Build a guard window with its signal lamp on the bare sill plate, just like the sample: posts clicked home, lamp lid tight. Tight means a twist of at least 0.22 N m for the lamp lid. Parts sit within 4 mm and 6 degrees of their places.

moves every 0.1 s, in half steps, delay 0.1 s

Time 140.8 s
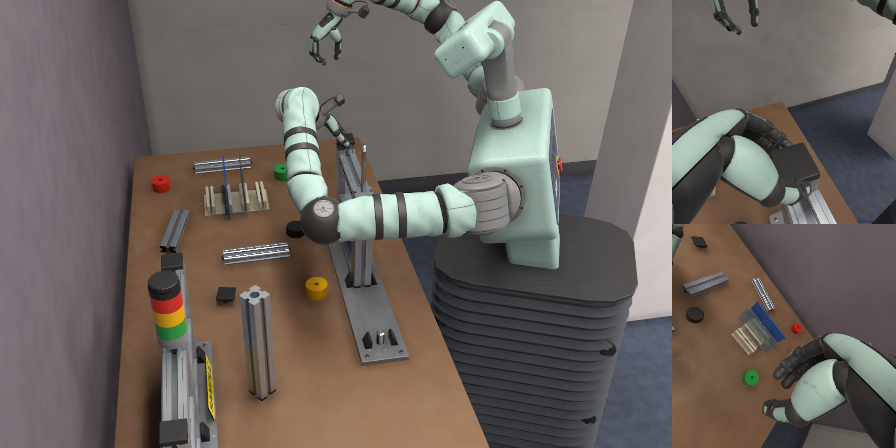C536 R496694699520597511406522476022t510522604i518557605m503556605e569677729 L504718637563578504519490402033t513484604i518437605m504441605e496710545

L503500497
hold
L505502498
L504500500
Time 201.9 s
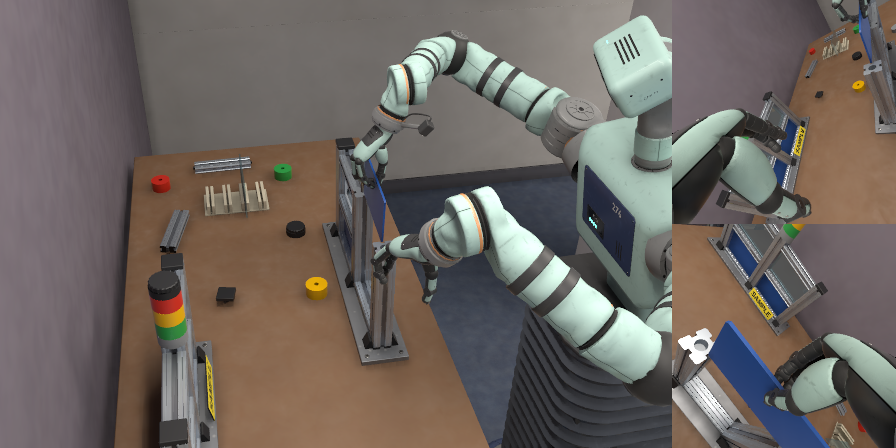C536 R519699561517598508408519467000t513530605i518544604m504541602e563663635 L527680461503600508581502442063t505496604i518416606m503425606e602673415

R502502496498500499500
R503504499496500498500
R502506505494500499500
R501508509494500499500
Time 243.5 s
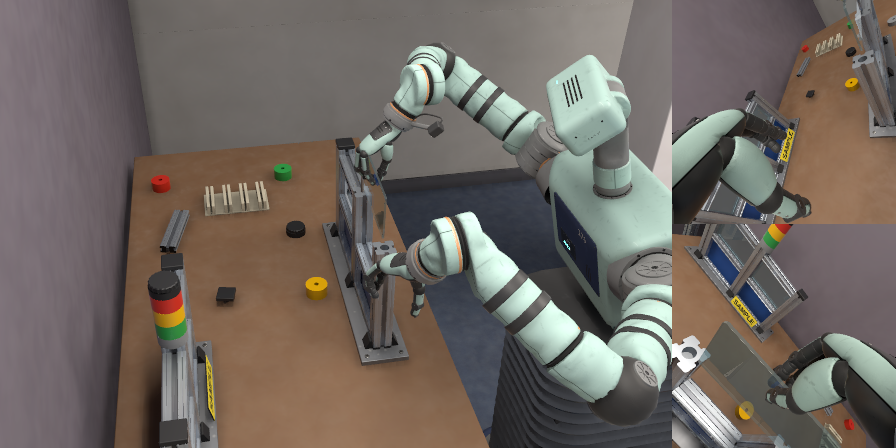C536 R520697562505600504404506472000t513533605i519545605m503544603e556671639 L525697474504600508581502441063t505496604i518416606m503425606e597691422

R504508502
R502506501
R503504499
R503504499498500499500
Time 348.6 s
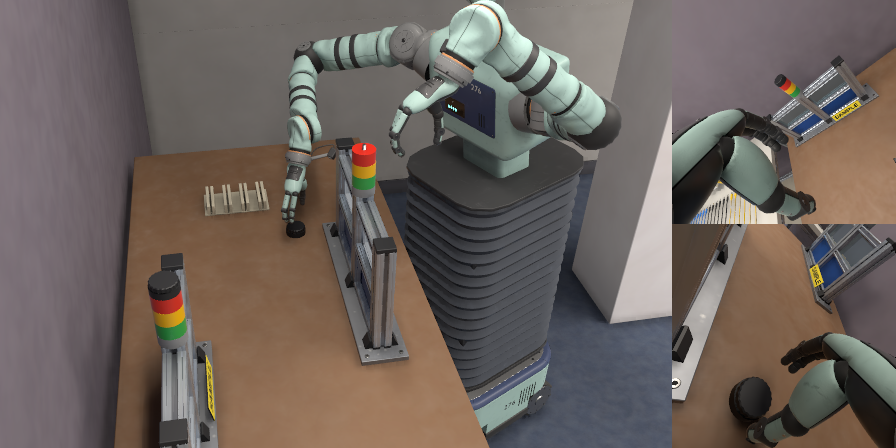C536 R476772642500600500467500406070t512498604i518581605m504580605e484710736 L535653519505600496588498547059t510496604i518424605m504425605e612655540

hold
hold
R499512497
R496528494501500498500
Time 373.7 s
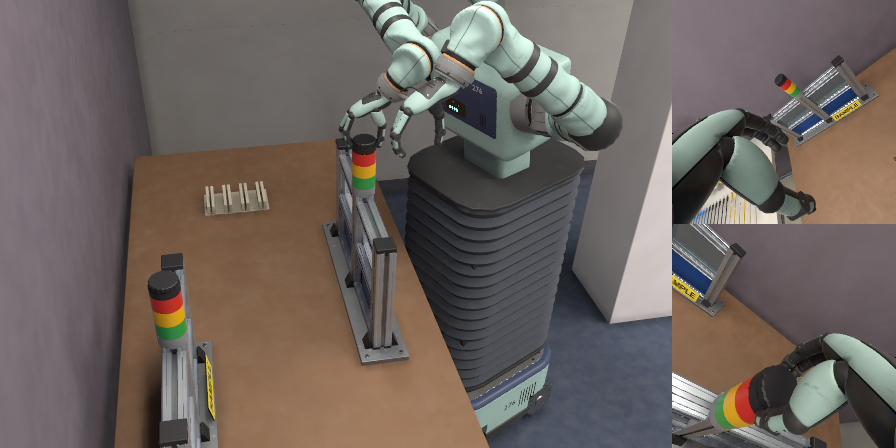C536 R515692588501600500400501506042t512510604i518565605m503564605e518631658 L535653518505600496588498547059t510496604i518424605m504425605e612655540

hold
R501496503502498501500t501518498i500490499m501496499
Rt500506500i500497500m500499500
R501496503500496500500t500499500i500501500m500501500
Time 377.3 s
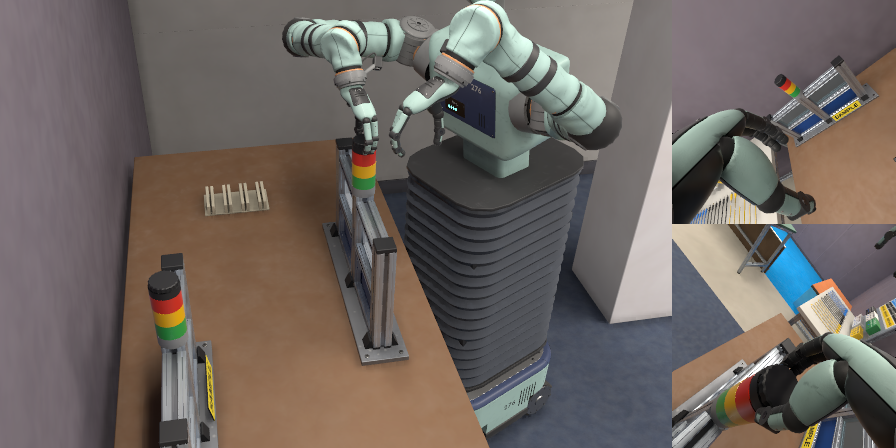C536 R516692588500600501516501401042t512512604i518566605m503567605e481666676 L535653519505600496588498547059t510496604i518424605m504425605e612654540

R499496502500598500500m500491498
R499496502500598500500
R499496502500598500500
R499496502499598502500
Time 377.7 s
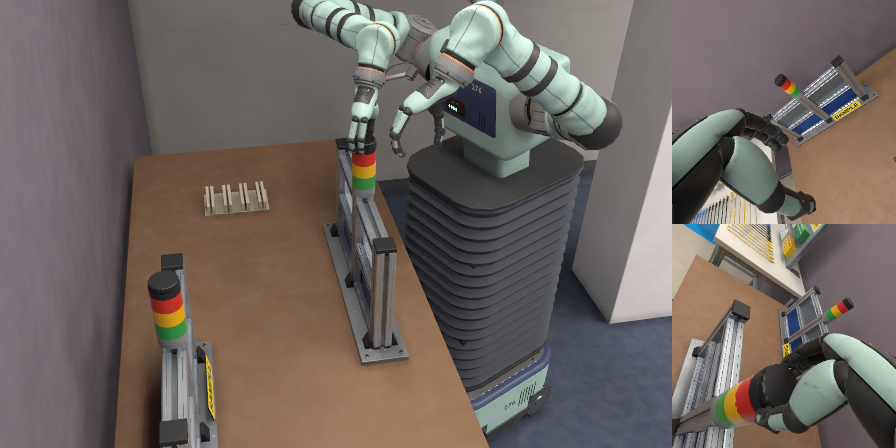C536 R515692588501600501444501417042t512512604i518566605m503566605e490648673 L535653519505600496588498547059t510496604i518424605m504425605e612654540

R499496502499598502500
R499496502500598500500
R498496504502596501500
R498496504501582503500
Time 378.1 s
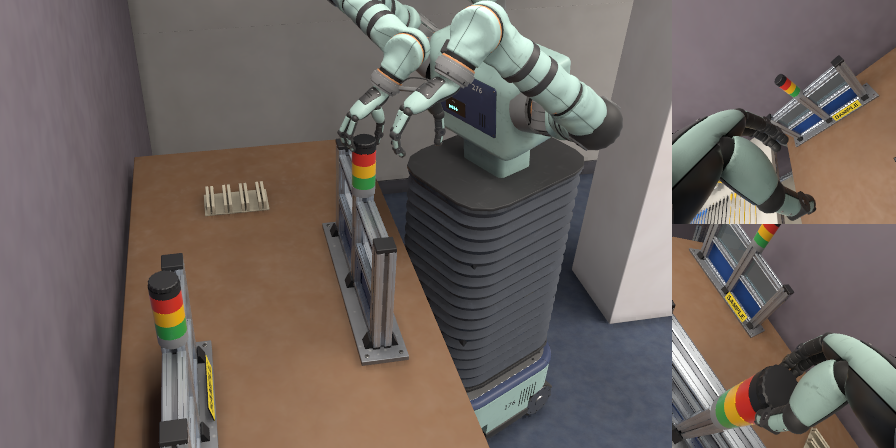C536 R515692588501600500403501477042t512511604i518565605m503565605e510633663 L535653519505600496588498547059t510496604i518424605m504425605e612654540

R499496502499562502500t503523495i500486498m501494499
R499496502499534502500
R498496504500512500500
hold
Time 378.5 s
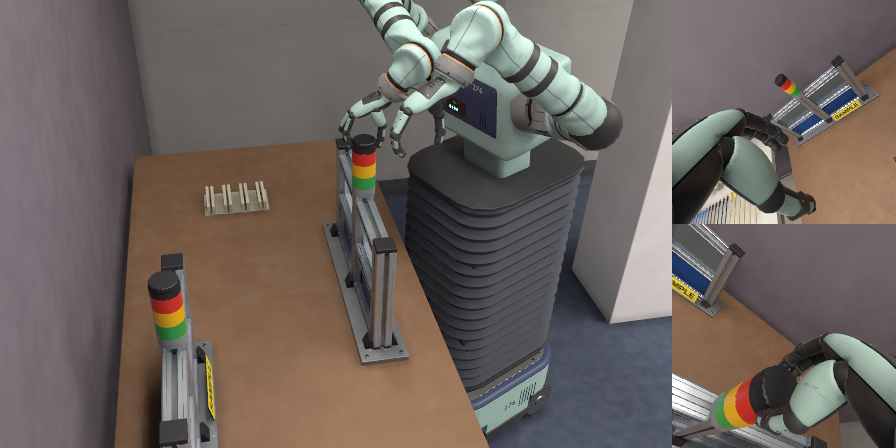C536 R515692588500600499400500507042t511511604i518565605m503565605e519631658 L535653519505600496588498547059t510496604i518424605m504425605e612654540

hold
R501498503500500500500t505524495
hold
hold
hold
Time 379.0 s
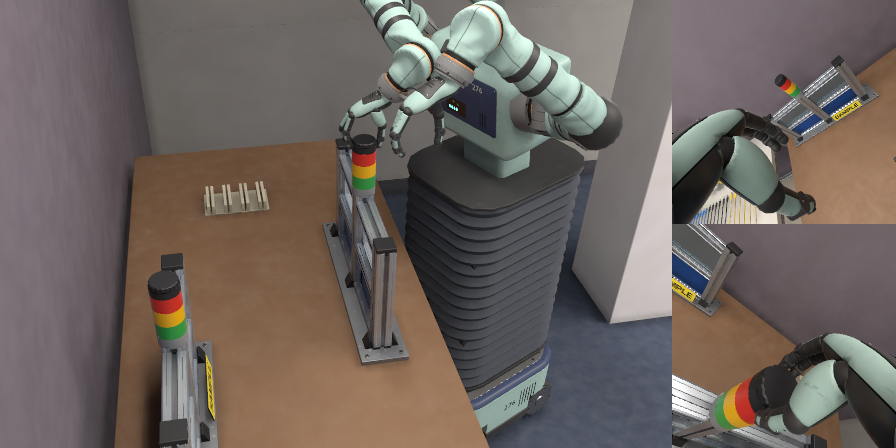C536 R515692588500600499400500507042t512511604i518565605m503565605e519631658 L535653519505600496588498547059t510496604i518424605m504425605e612654540

R499496502500498500500t504521497i499489498
R499496502501496498500t501509499i499495499m500498499
R499496502501496498500t500499500i500501500m500501500
R501496503500492500500
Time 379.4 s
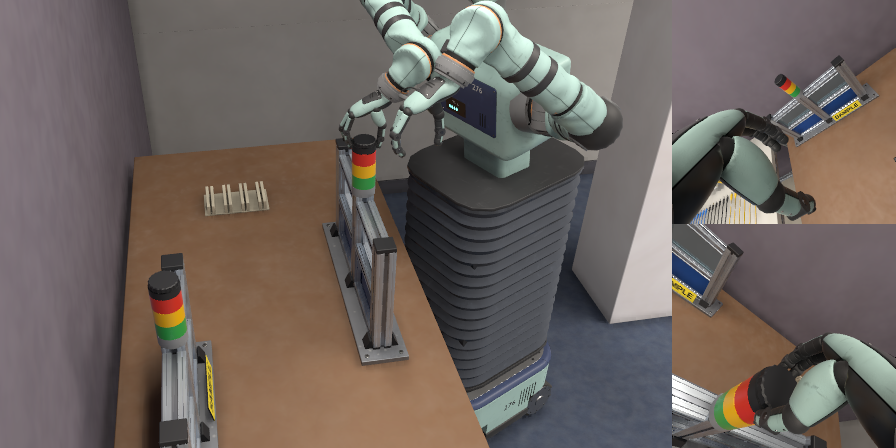C536 R515692588500600500400500506043t512510604i518565605m503565605e518631658 L535653519505600496588498547059t510496604i518424605m504425605e612654540

R501496503500472500500t500499500i500502500m500502500
R501498503501448498500t500499500i500503500m500503500
R503498503501426498500t500497500i500505500m500505500
R502498505500410500500t500494500i500507500m500507500
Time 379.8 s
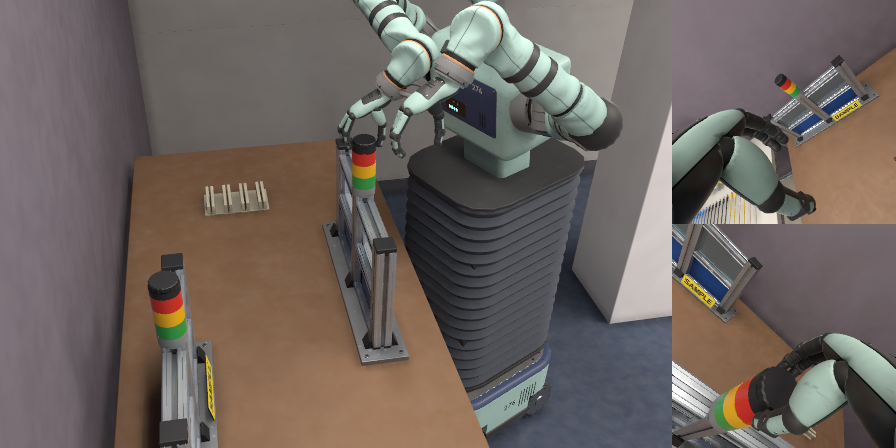C536 R515692588501600500403501477048t513507604i518568605m503568605e508633664 L535653518505600496588498547059t510496604i518424605m504425605e612654540

R500498504500404500500t500495500
R501498503499402497500t500498500
R501498503499402497500
R501498503500402500500t500501500
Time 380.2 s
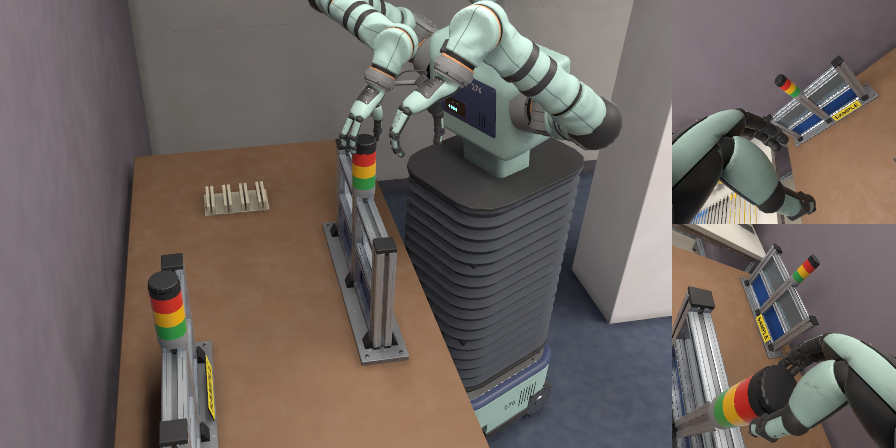C536 R515692588500600501443501418059t512503604i518574605m503574605e489648674 L535653519505600496588498547059t510496604i518424605m504425605e612654540

R503498503500400500500t500501500e448600521
R503498503499400497500
R501500503499402497500
R501500503501402498500
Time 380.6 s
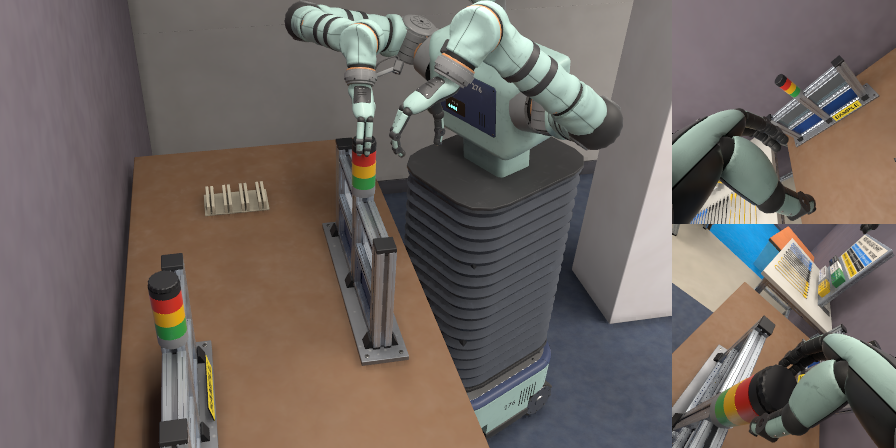C536 R516692589499600501514501401058t512504604i518574605m503574605e481667676 L535653519505600496588498547059t510496604i518424605m504425605e612654540

R501498503501402498500
R501498503499406497500
R501498503499420497500
R502498505500438500500
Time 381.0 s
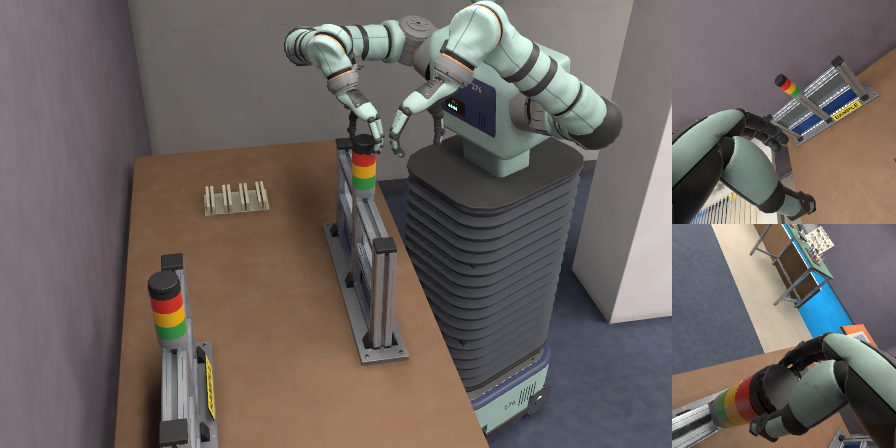C536 R515692589500600500576500435058t512504604i518574605m503574605e484675667 L535653519505600496588498547059t510496604i518424605m504425605e612654540

R502496505499464502500
hold
hold
hold
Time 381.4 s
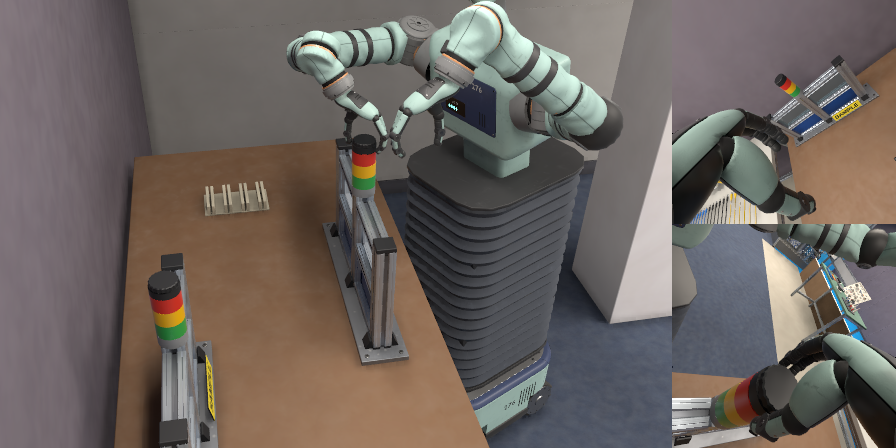C536 R516692589500600500589500454058t512504604i518574605m503574605e486675664 L535653519505600496588498547059t510496604i518424605m504425605e612654540

R501498503t500503500i500498500m500497500
R503498503500502500500t500509500i500492500m500492500
R503498503500504500500t500512500i500488500m500488500
R501498503500508500500t500512500i500488500m500489500
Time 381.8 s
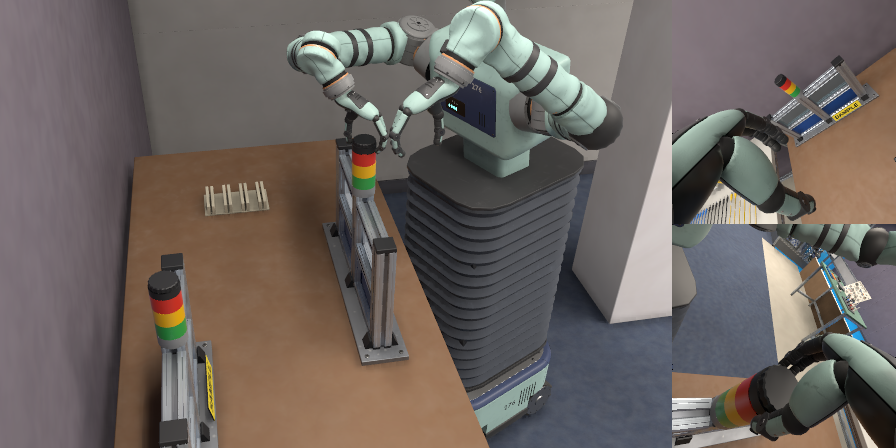C536 R516692589500600500588500453049t513508605i518570605m503570605e486675664 L535653518505600496588498547059t510496604i518424605m504425605e612654540

R501498503500526500500t500502500i499500500m500501500
R501498503500550500500t501510499i499497499m500501499
R501498503500574500500t502519497i499492499m500498499
R499498502500590500500t502522496i499489498m500495499
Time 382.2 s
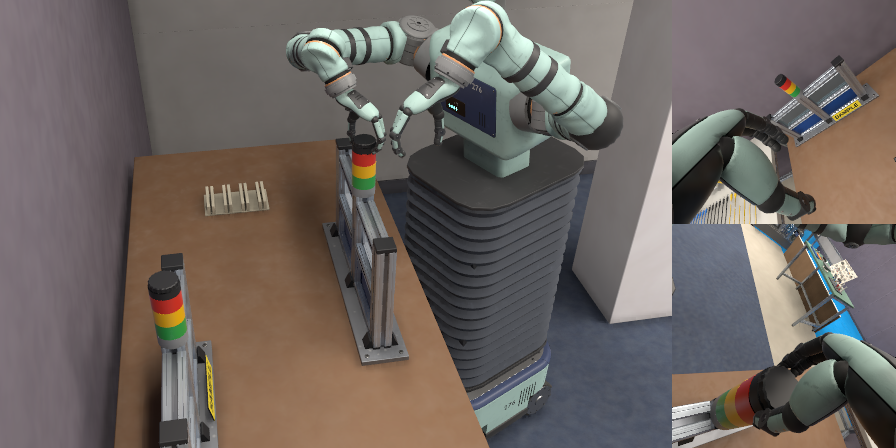C536 R516692589499600501571501430044t512510605i518567605m503567605e482673671 L535653519505600496588498547059t510496604i518424605m504425605e612654540

R502498501500596500500t502523495i499485497m501492498
R502498501498596499500t501523495m501491498
R500498500498596499500
R500498500500598500500
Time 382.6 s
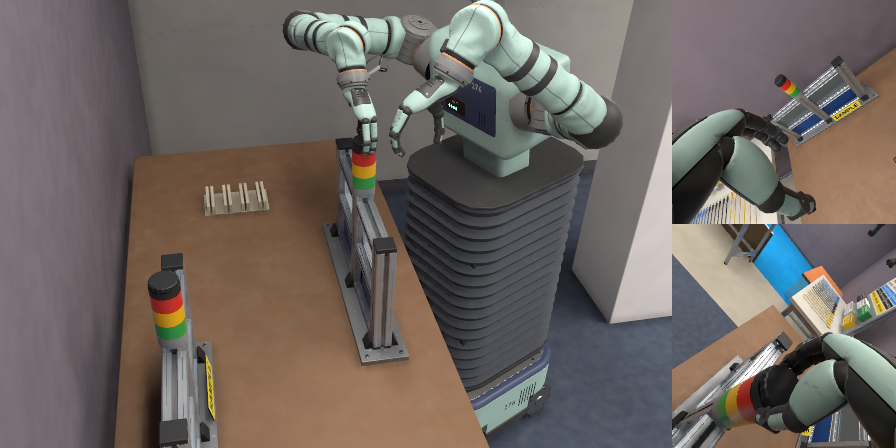C536 R516692588500600501507501400042t513512604i518566605m503566605e483659677 L535653519505600496588498547059t510496604i518424605m504425605e612654540

R499498502500598500500m500492499e542426477
R501498503498598499500
R501496503500598500500
R498496504500598500500
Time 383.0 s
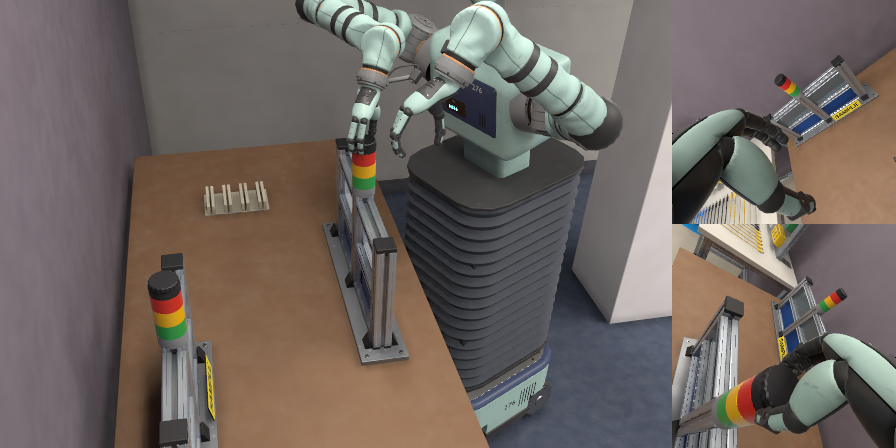C536 R516692588501600501437501423042t512512604i518566605m503566605e495642671 L535653519505600496588498547059t510496604i518424605m504425605e612654540

R500496504500598500500
R500496504499596502500
R500496504499580502500
R500496504500562500500
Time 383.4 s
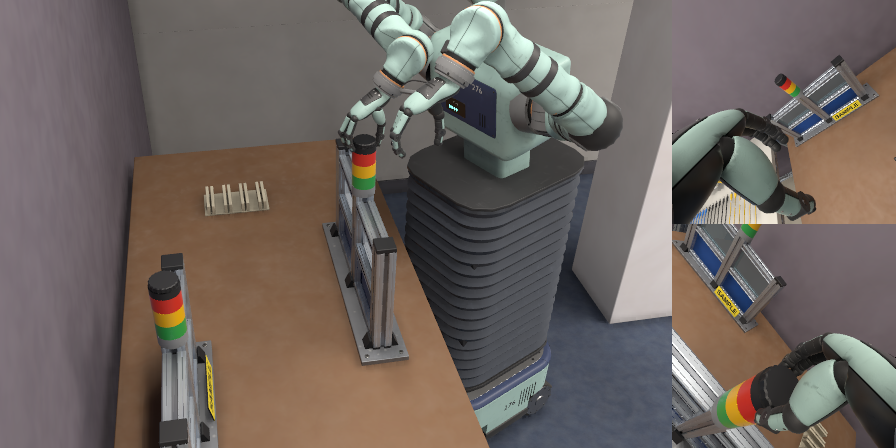C536 R515692588501600500401501484042t512512604i518566605m503566605e515631661 L535653518505600496588498547059t510496604i518424605m504425605e612654540

R500496504500534500500
hold
hold
Rt502518497i500489499m500494499
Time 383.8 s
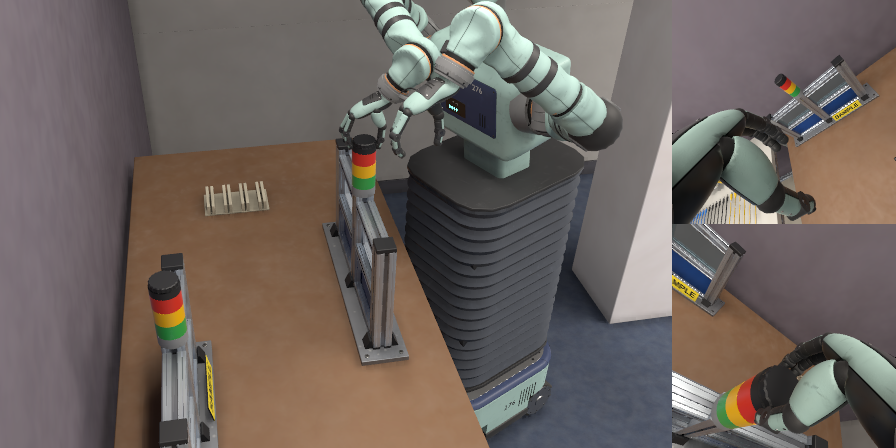C536 R515692588501600500400501506042t512512604i518566605m503566605e519630658 L535653518505600496588498547059t510496604i518424605m504425605e612654540

R500496504500498500500t500506500i500496500m500498500
Rt500499500i500501500m500501500
R500498504500494500500m500501500
R501498503500472500500t500499500i499502500m500502500
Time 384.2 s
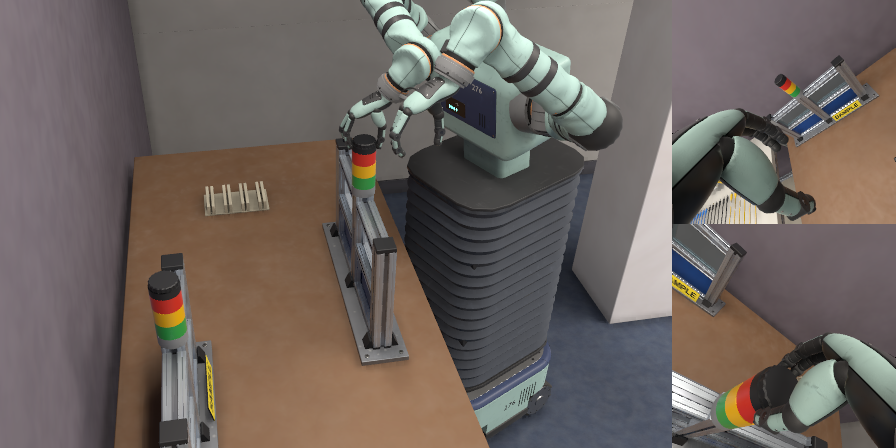C536 R515692588501600500400501504045t513510605i518567605m503567606e519630658 L535653519505600496588498547059t510496604i518424605m504425605e612654540

R501498503500448500500t499498500i500502500m500503500
R500498504500426500500t499494500i500506500m500506500
R500498504500410500500t499493500i500506500m500506500e404550546
R500498504499404497500t500496500i500504500
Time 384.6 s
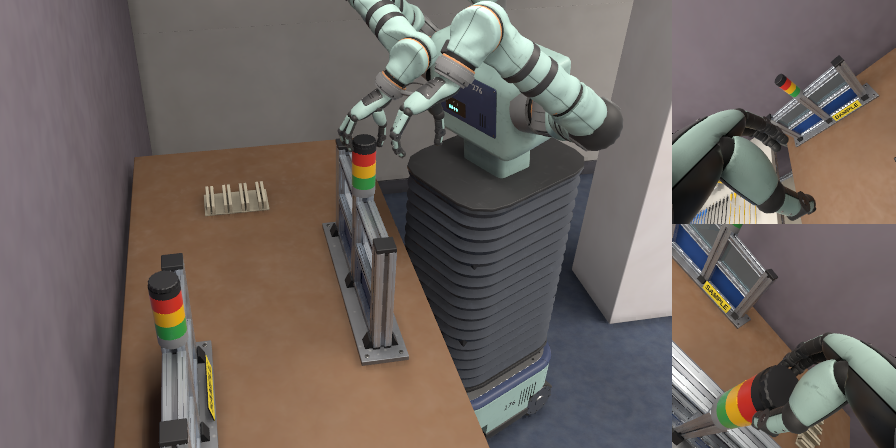C536 R515692588500600501408501460052t512506605i518571605m503571606e503636666 L535653519505600496588498547059t510496604i518424605m504425605e612654540

R500498504499402497500
R501498503498402499500m501501500
R503498503498402499500t500501500
R503498503500402500500
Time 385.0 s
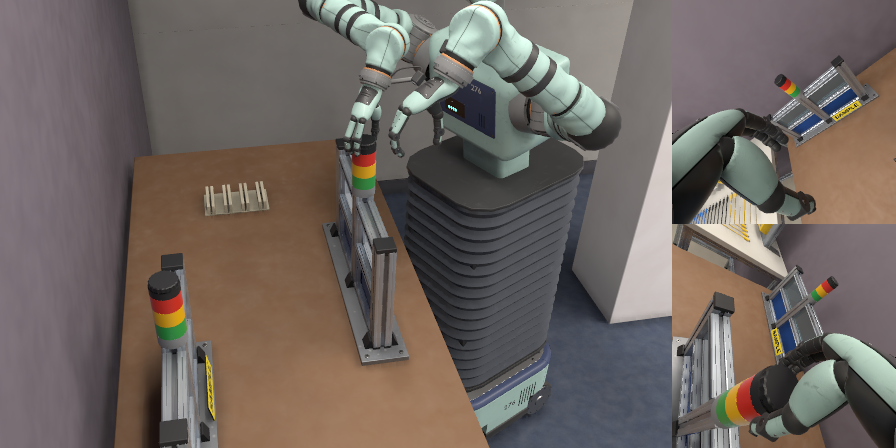C536 R516692588500600501460501408058t512504605i518574605m503574606e486653676 L535653519505600496588498547059t510496604i518424605m504425605e612655540

R501498503500402500500
R499498502499402497500
R499498502499402497500
R501498503501402498500
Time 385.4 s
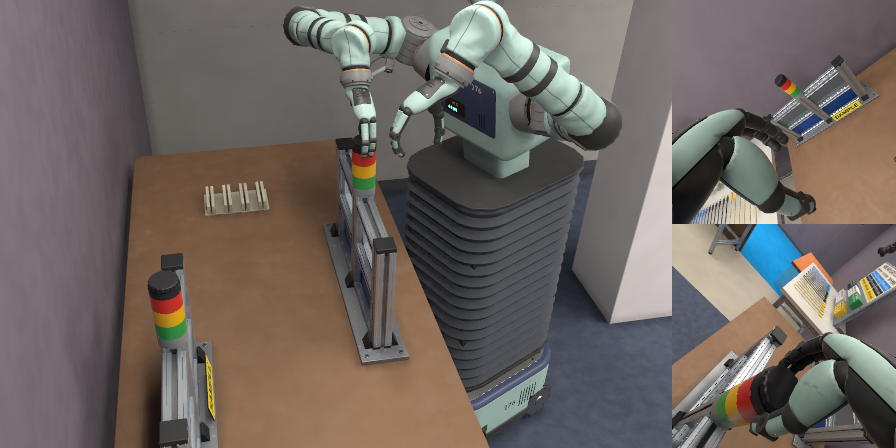C536 R516692588499600501533501406057t512504605i518574605m504574606e481669675 L535653519505600496588498547059t510496604i518424605m504425605e612655540

R503498503501406498500
R503498503501420498500
R503498503500438500500
R502496505500464500500
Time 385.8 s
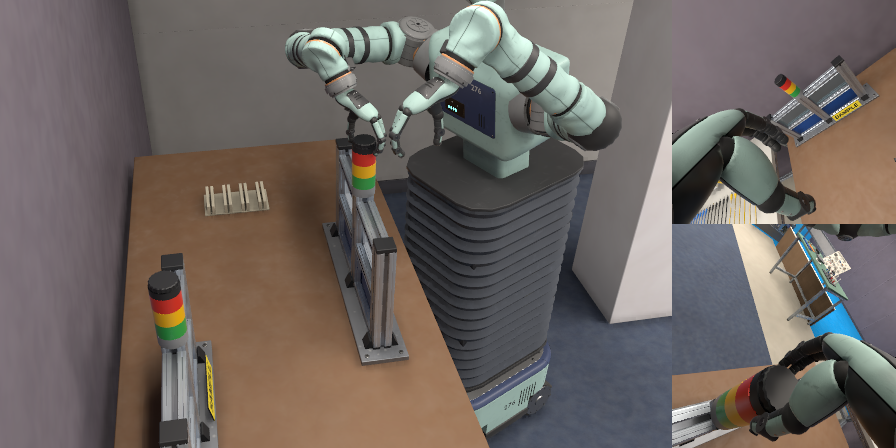C536 R516692589500600501584501445057t512504605i518574605m504574606e485674665 L535653518505600496588498547059t510496604i518424605m504425605e612655540

hold
hold
hold
R501498503499502502500t500502500i500497500m500497500
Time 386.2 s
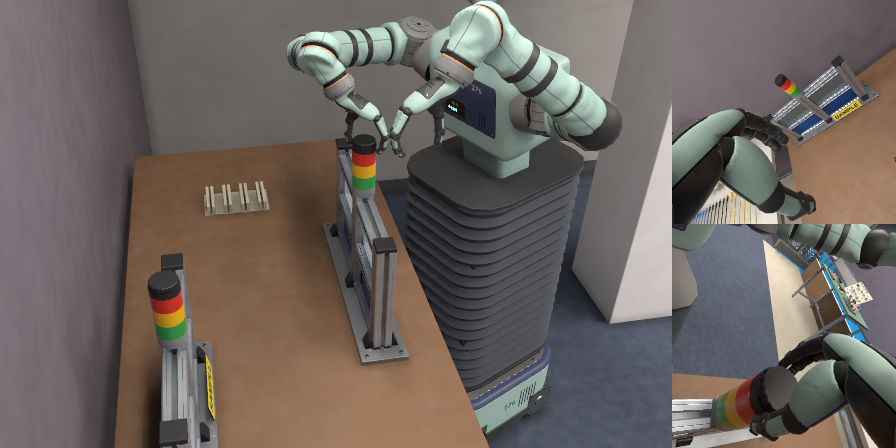C536 R516692589500600501589500454057t512504605i518574605m504574606e486674664 L535653519505600496588498547059t510496604i518424605m504425605e612655540

Rt500507500i500491500m500492500
R501498503498504499500t500511500i500488500m500488500
R501498503498508499500t500511500i500489500m500488500
R500498504499526502500t500501500i500501500m500501500
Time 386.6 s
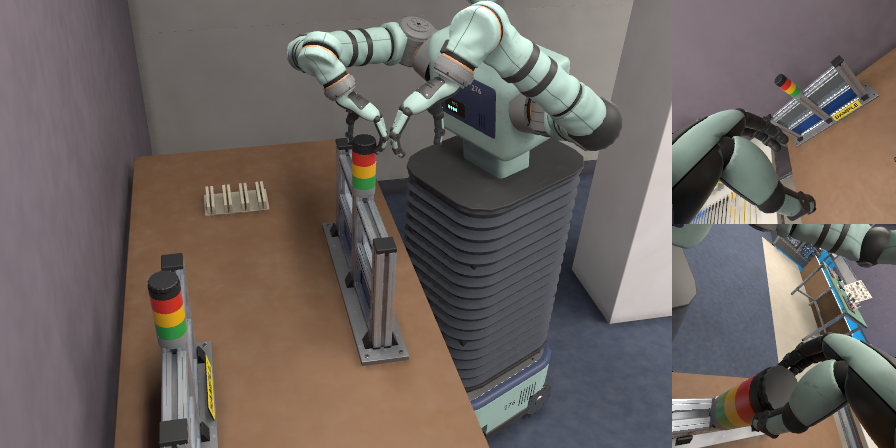C536 R516692589500600500588500452045t512508605i518566605m504566606e485675665 L535653518505600496588498547059t510496604i518424605m504425605e612655540

R501498503499550502500t501509499i499497499m500501499
R501498503500574500500t502518497i499491498m500498498
R501498503500590500500t502522497i499488498m500495498
R501496503498596499500t502523495i499485497m500493498e493456538
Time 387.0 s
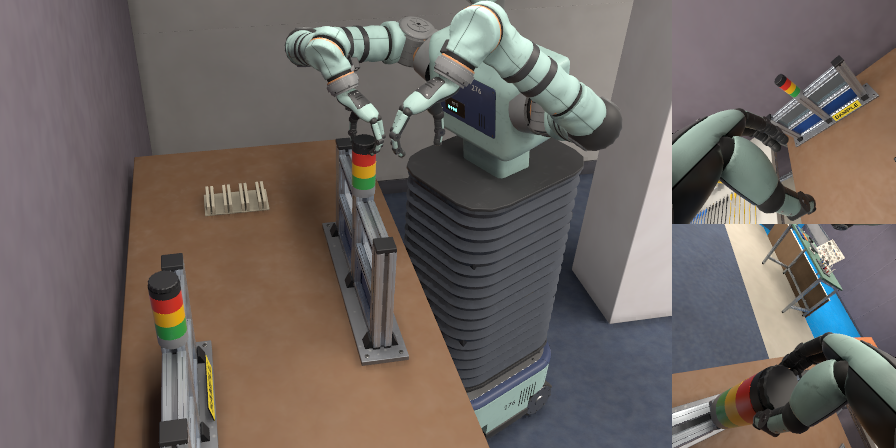C536 R516693589499600501558502419043t512510604i518566605m504566605e481670673 L535653519505600496588498547059t510496604i518424605m504425605e612655540

R502496501498596499500t502523496i499484497m500491499
R502496501500596500500
R500496500500598500500i499484497
R499498502498598499500
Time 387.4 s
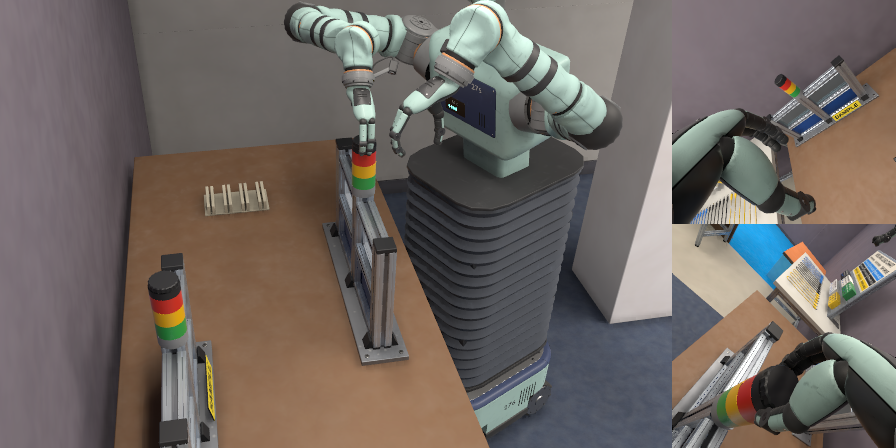C536 R516693588499600502488502401042t512511605i518565605m503565605e485654676 L535653519505600496588498547059t510496604i518424605m504425605e612654540

R501498503500598500500
R501496503500598500500
R500496504499598502500
R500496504502598501500
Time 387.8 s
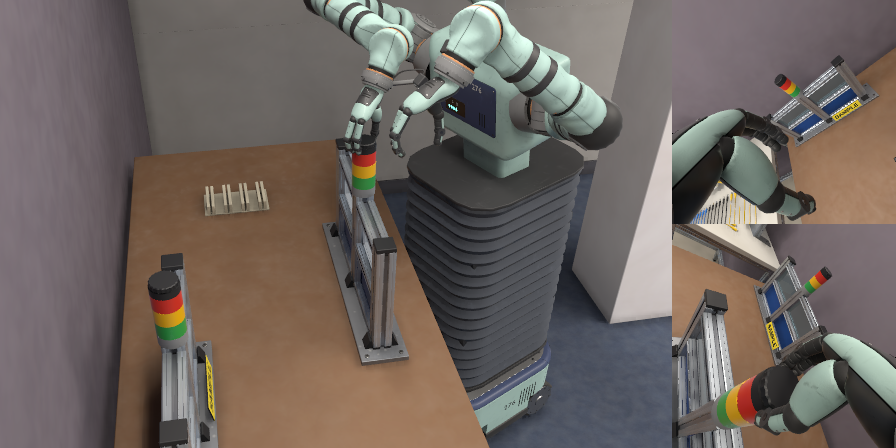C536 R516693588501600501424501435042t512511605i518565605m503565605e501637668 L535653518505600496588498547059t510496604i518424605m504425605e612654540

R500496504502596501500
R502496505501582503500
R503496503499562502500
R503496503500534500500
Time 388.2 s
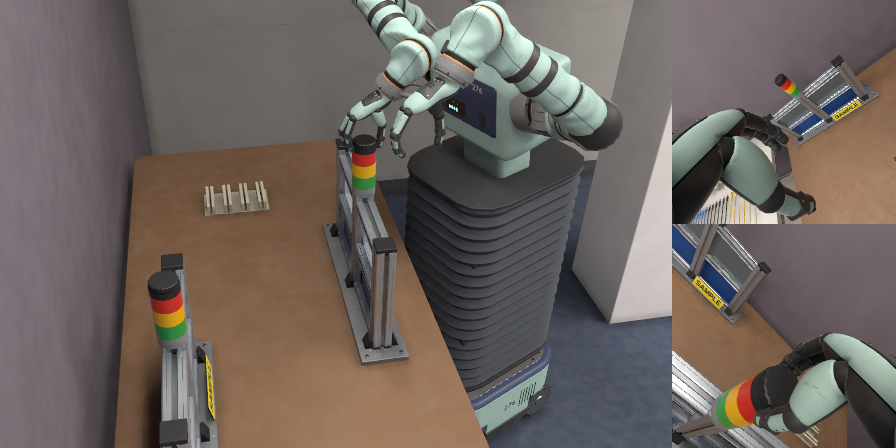C536 R515693588501600500400501496042t512511605i518565605m503565606e519630659 L535653518505600496588498547059t510496604i518424605m504425605e612654540

hold
R503496503500502500500
hold
Rt503517497i499488498m500494498
